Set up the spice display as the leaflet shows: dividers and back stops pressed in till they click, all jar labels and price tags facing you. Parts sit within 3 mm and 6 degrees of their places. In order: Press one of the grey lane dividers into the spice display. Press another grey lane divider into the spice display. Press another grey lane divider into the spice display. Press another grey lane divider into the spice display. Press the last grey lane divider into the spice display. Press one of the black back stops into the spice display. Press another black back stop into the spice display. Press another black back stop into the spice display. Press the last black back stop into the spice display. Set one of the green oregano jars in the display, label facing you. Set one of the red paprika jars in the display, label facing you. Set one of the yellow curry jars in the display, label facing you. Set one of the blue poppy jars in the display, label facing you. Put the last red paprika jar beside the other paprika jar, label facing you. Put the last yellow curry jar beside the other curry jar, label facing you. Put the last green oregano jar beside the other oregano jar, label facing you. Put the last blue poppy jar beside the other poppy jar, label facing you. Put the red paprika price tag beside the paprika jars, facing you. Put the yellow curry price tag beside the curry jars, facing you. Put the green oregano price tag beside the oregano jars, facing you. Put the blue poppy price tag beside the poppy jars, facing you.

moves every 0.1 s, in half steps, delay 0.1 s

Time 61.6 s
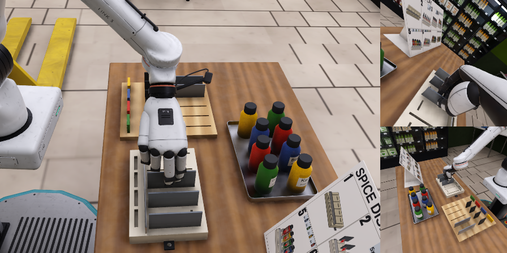C541 R501683414500600495512495401000t522555676i535575678m509575678r486561579l469560572e411557456

R499500498
hold
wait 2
R497500500
R498504501
R498506501
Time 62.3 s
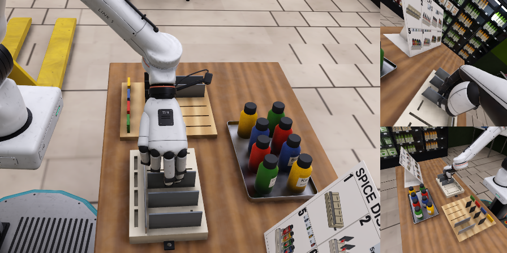C541 R501684414500600495512495401000t522555676i535575678m509575677r486561579l469560572e412557456

R499506498
R497508500
R497510500
R497512500
R497514500
hold
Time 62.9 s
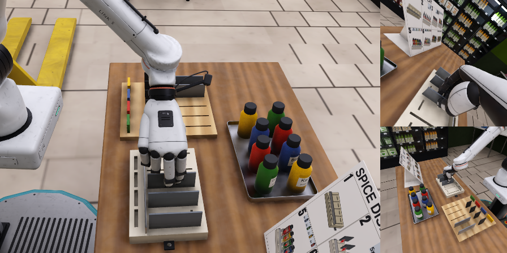C541 R501685414500600495512495401000t522555676i535575678m509575677r486561579l469560572e412557456

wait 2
R499510498
R500506500
R498502501
R498500501
R500496500
R500494500
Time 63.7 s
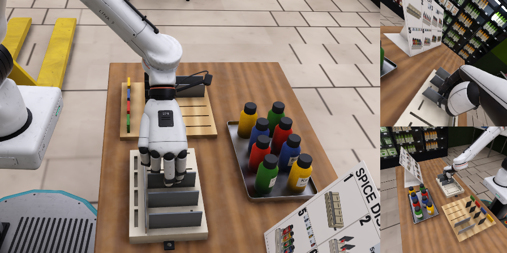C541 R501684414500600495512495401000t522555676i535575678m509575677r486561579l469560572e412557456

hold
R500494500499500498500
hold
hold
Rt505525490
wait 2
Rt502513495i498493497m499494497
Rt499500500i500499500m500499500
Rt500499500i500501500m500501500
R498496501t500499500i500502500m500502500
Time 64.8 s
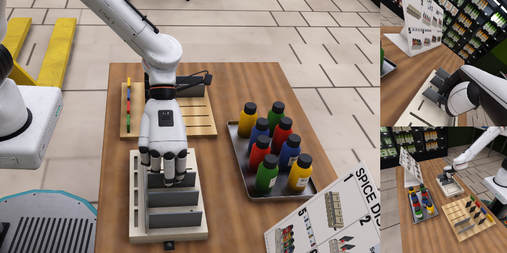C541 R501684414500600494512494401001t521554676i535576678m509575678r486561579l469560572e412557456

Rt501499499i500502499m500502499
Rt500498500i500503500m500503500
Rt500492500i500510500m500510500r500498505l501497503
Ri499509500l500498504
Rt500496500r500496506l501497508
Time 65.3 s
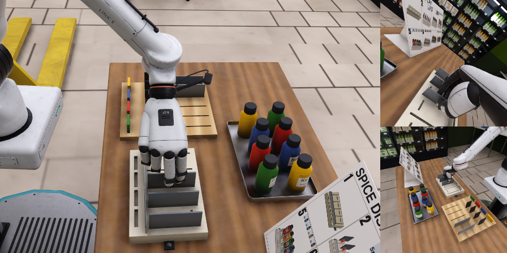C541 R501684414500600494511494401014t521548676i535583678m509583678r486559582l469558574e412557456

Rr500499507l500499505
hold
Rr500500506l501500502
Rr500500503l501500502
Rr500500503l501500502
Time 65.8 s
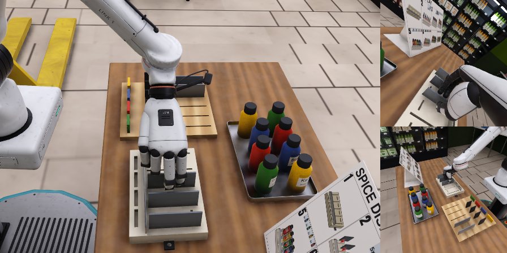C541 R501684414500600494511494401020t521546676i534587678m509587678r486557591l469556581e412557456

Rl500500503
R499492498
R499482498
R497472500l501499501
R497464500
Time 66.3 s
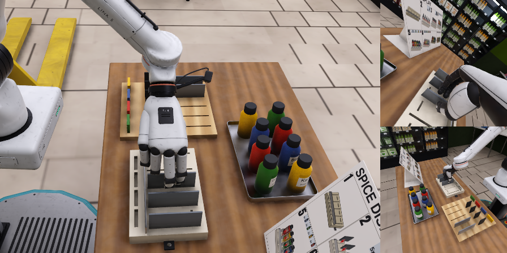C541 R501681414500600494511494401020t521546676i534587678m509587678r486557593l470556584e410556456

R500458507
R502460523
R503470545
R505482564
R505492578
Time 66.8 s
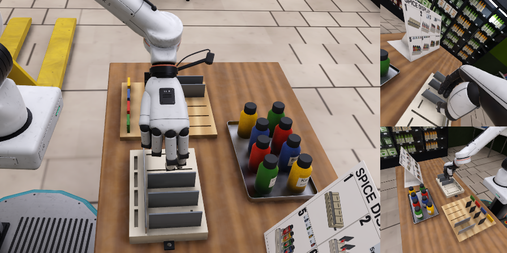C541 R502672423501600494511494401020t521546676i534587678m509587678r486557593l470555585e405555458

R508498586501498502500
R508502591
R508502591
R508500591503498500500
R508500591
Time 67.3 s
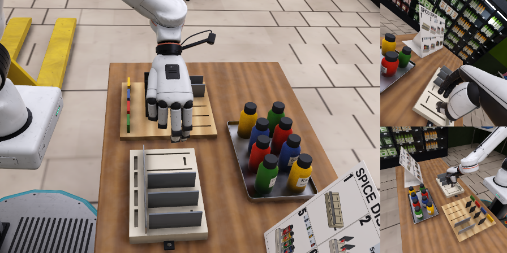C541 R504672447500600493512493401020t521546676i534587678m509587678r486557593l470555585e409556464

R508500591
R508500591
R508500591503498500500
R509500593
R509502593
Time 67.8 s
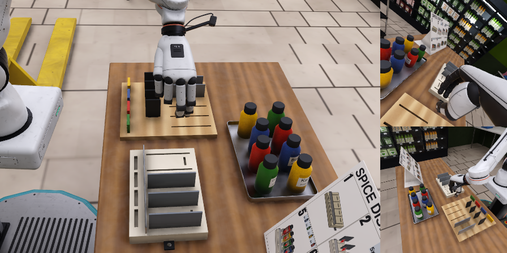C541 R507672472500600494513494401020t521546676i534587678m509587678r486557593l470555585e414559472

R508502591504498502500
R505500591
R506500590
R507502584
R508500581503498500500
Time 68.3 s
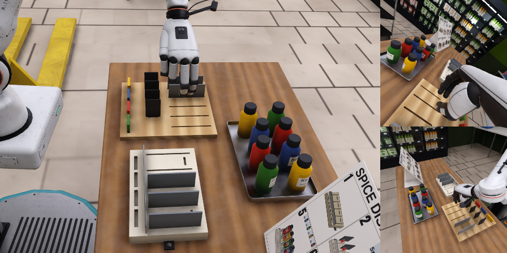C541 R509672497499600494514494401020t521546676i534587678m509587678r486557593l470555585e420565483

R507502577
R507506570
R505518558
R502530540
R501538522
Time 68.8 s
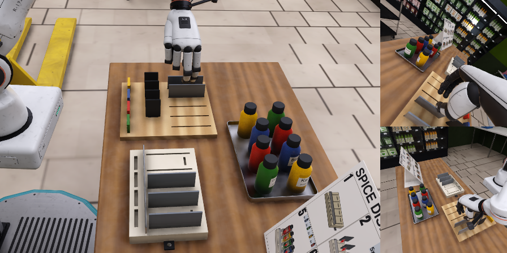C541 R510676515499600494514495401020t521546676i534587678m509587678r486557593l470555585e426572493

R500540507
R498536501
R496532498502498499500
R498524497
R498520497
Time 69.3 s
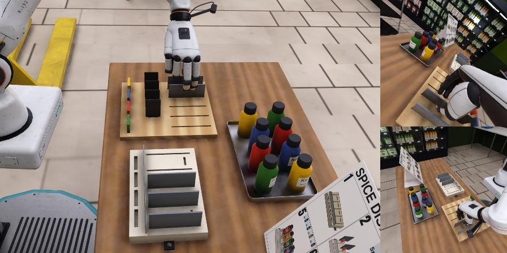C541 R510686516499600495515495401020t521546676i534587678m509587678r486557593l470555585e428575495

R500512497
hold
hold
hold
Rt500504500i500496500m500495500
hold
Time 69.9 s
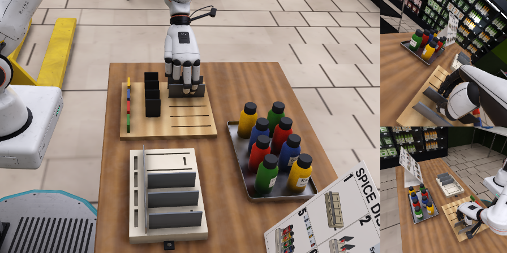C541 R511688516500600495515495401018t521547676i534586678m509586678r486557593l470555585e429575495

Ri500495500m500495500
Rt500503500i500495500m500495500
Rt500503500i500495500m500495500
Ri500495500m500495500
Rt500503500i500495500m500495500
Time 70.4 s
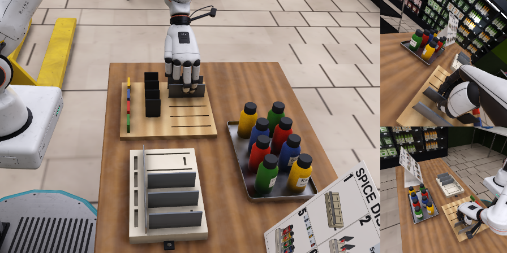C541 R511688516500600495515495401004t522552676i534578678m509577678r486557593l470555585e429575495

Rt500503500i500495500m500496500
Rt500499500i499499500m500499500
Rt501509497i498496498m499496497r500500498l500501498
Rt502520493i497492496m499492495r500500496l501500496
Rt503527490i497488495m499489494r500500496l501500496
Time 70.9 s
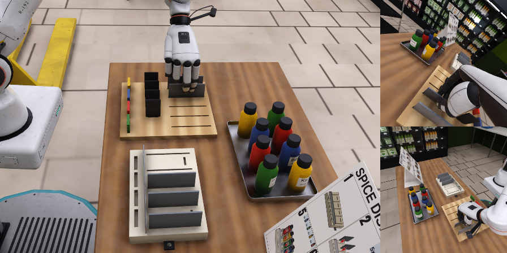C541 R511688516500600495515495401000t522554676i533575678m509574677r486557592l470556583e429575495

Rt503525490r500500496l501501496
Ri498487495m499488494r500500496l501501496
Rt502524491r500501496
Rr500501496l500501497
Rr500501496l500501497
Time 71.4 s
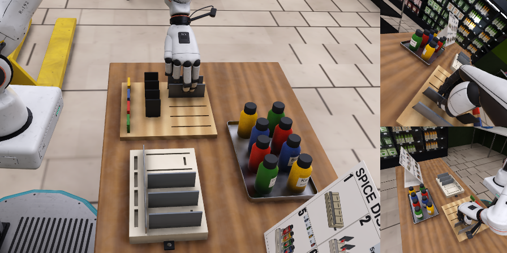C541 R510688516500600495515495401000t522555676i534575678m510574677r486558585l471557577e429575495

R497492500
R497484500r499501496l500501497
R497474500
R499466498
R498456497r500502499l500501499
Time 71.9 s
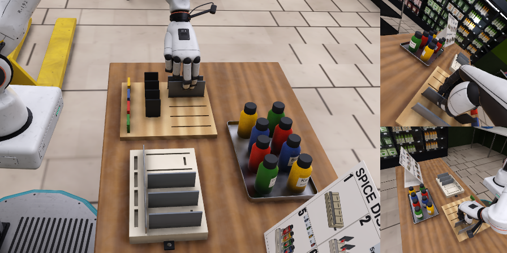C541 R510683516500600495515495401000t522555676i534575678m510574677r486559581l469558573e427574494

R497448492
R495450479
R494454458
R490468435
R489482421
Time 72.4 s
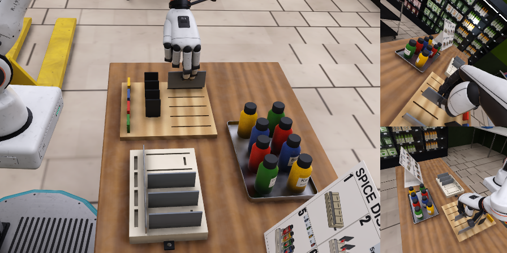C541 R509671508500600496516496401000t522555676i534575678m510574677r486560580l469559573e422567487

R488492412
R487496408
R485498409
R487500408
R487498408
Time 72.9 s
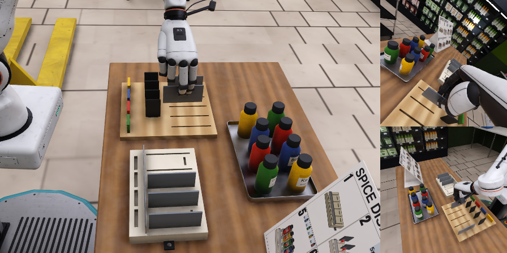C541 R506671484500600496516496401000t522555676i534575678m510574677r486560580l469559573e415560476

R487496408
R487496408
R486496406498502501500
R486496406
R488496412
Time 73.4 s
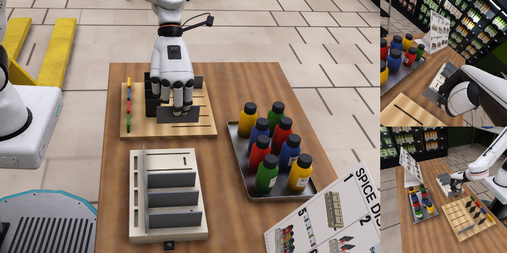C541 R503670459499600497515497401000t522555676i534575678m510574677r486560580l469559573e408556466

R488498417
R488500419
R488500427
R489502434
R491506440
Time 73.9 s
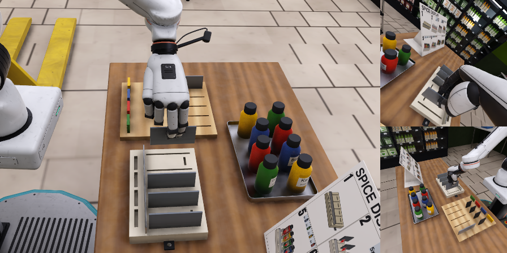C541 R500671437499600497515497401000t522555676i534575678m510574677r486560580l469559573e403554461

R494512448
R495520459
R495530476
R497532490
R499528498
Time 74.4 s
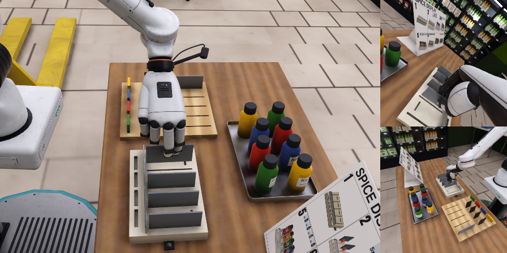C541 R499677429499600496515496401000t522555676i534575678m510574677r486560580l469559573e405555459

R500522500
R500518500
R499510498
hold
hold
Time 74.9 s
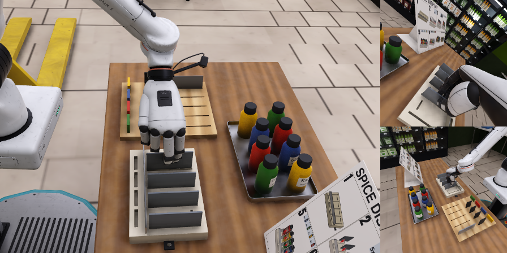C541 R499681429499600496515496401000t522555676i534575678m510574677r486560580l469559573e408556459

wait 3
R500500500499502498500t502525490i497488495m498489495r499501499
R500500500498504497500
hold
R498500501
hold
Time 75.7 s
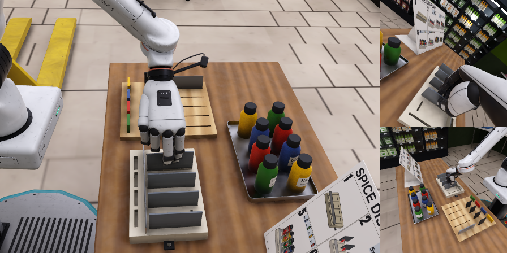C541 R500682429500600494513494401000t522555676i534574678m509575678r485561580l469559572e408556460

hold
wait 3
R499500498498502501500
R498500497497504502500
hold
hold
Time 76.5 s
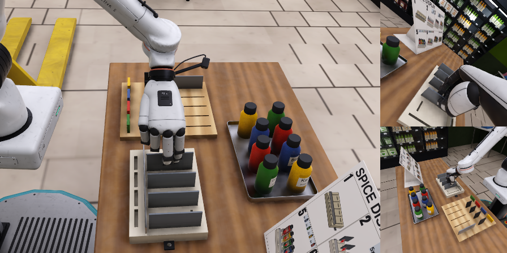C541 R500682429499600493511493401000t522555676i534574678m509575678r485561580l469559572e410556460

hold
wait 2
R498500501500502500500
hold
R500500500
hold
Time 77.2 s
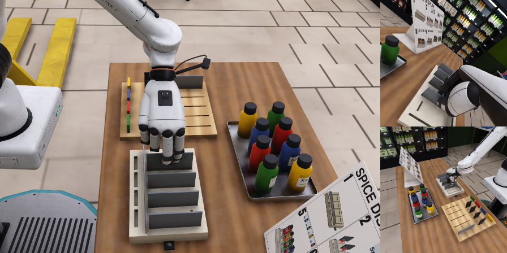C541 R500682429499600493510493401000t522555676i534574678m509575678r485561580l469559572e410557460

R499502498
hold
R497504500
hold
R500502500
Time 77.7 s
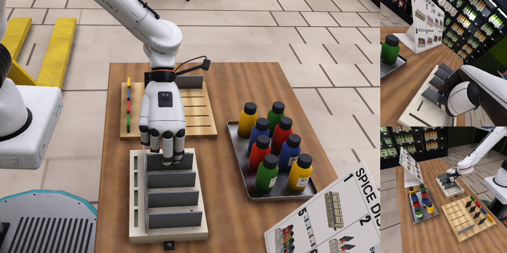C541 R500683429499600493510493401000t522555676i534574678m509575678r485561580l469559572e411557460

hold
hold
R497498500
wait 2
R499500498
R497504500
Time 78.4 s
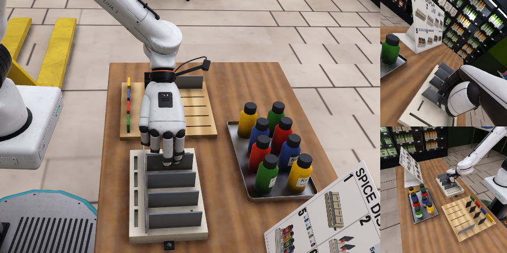C541 R500683429499600493511493401000t522555676i534574678m509575678r485561580l469559572e411557460

R497506500
R499506498
R499506498
R499510498
R497510500
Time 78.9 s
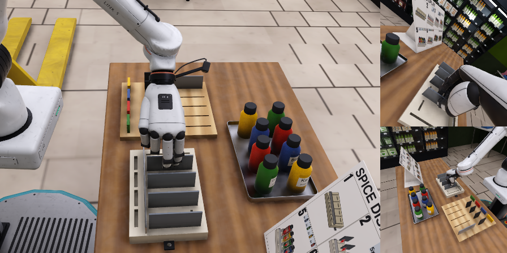C541 R500685429499600493510493401000t521555676i534574678m509575678r485561580l469559572e412557460

R497514500
hold
Rt503524491m499488494
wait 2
R499508498
R499504498
R497500500
R497498500
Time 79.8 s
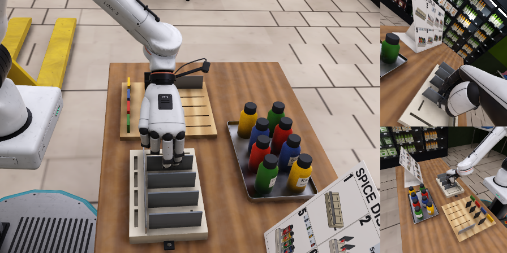C541 R500684429499600493510493401000t522555676i534574678m509575678r485561580l469559572e412557460

R497494500
R498492501
hold
hold
R499492498500500500500
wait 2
Rt502519493i497491496m499491495
R498494501t500506498i499497499m500497499
Rt500499500i500501500m500501500
Rt500499500i500501500m500501500
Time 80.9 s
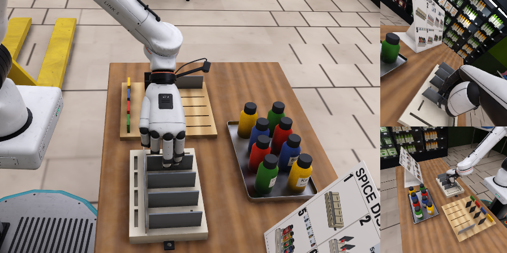C541 R500684429498600493510493401000t522554676i534575678m509575678r485561580l469559572e412557460

Rt500498500i500501500m500501500
Rt500498500i500502500m500502500
Rt500495500i500507500m500507499r500499502l500499502
Rt500493500i500510500m500511499r501496505l500500504
Rt500495500m500508500r500497509l501497507
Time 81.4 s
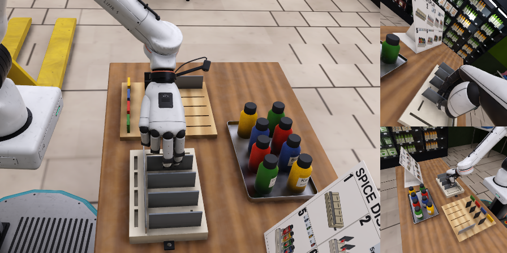C541 R500684429499600493510493401010t521550676i534581678m509581678r485560581l469559573e412557460

Ri499504500r500499506l501499504
Rr500500504l501498506
Rr500500503l501498504
Rr500500503l501498504
Rr500500503l500500502
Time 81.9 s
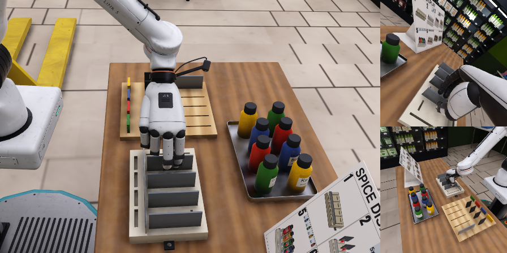C541 R500684429498600493510493401020t521546676i533587678m509587678r486557590l470556582e412557460

Rr500500503l500500502
R499496498r500500503
R499488498
R497478500
R497468500
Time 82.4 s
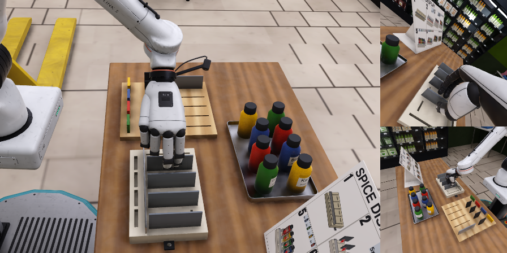C541 R500681429498600493510493401020t521546676i533587678m509587678r486557594l470555585e410557460

R501460502
R501460514
R502466533
R504476552
R505488568
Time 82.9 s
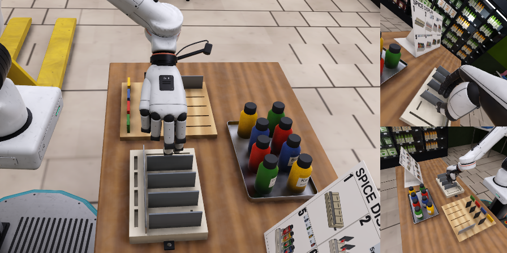C541 R500672436499600493510493401020t521546676i533587678m509587678r486557594l470555585e406555461

R505498578501498502500
R507500587
R508500588
R508502588503498500500
R508500588
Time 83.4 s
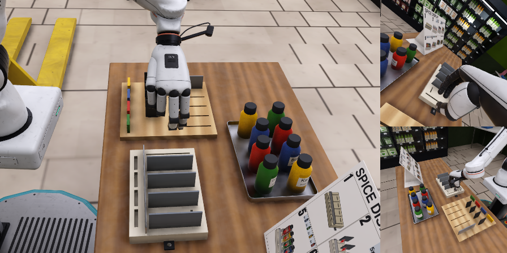C541 R503672459499600492512493401020t521546676i533587678m509587678r486557594l470555585e410557468

R506498590
R506500590
R508500588
R508502588504498499500
R508502591
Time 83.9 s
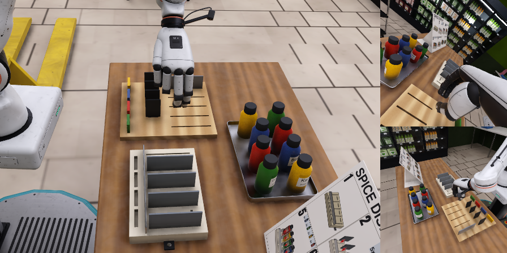C541 R505672484499600493512493401020t521546676i533587678m509587678r486557594l470555585e416561477

R507500587
R508498588
R508498588
R508500586
R508500581503498500500
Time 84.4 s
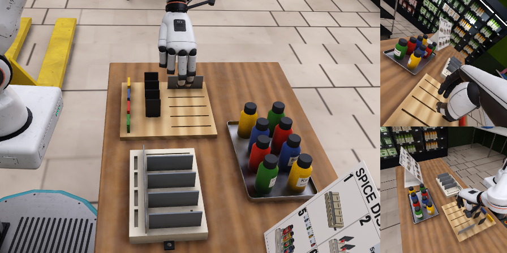C541 R507672508499600493512493401020t521546676i533587678m509587678r486557594l470555585e422568488

R507500577
R507502570
R505510561503498498500
R502524543
R500536527
